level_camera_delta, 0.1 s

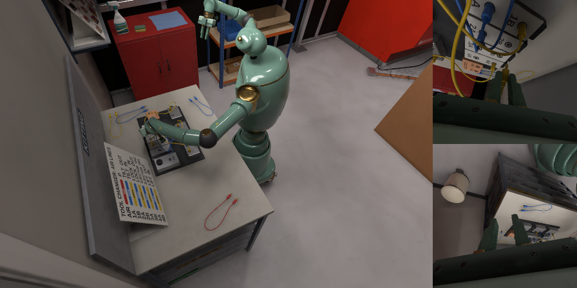R -85 866 1581, -23 90 -37, 86 1 -52, 26. L -392 1036 867, -41 77 49, -78 -1 -63, 12. Base. Camera 2020, 0 80 60, 100 0 0

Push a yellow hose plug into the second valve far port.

R500500500 L498531504503499501488 B500500500
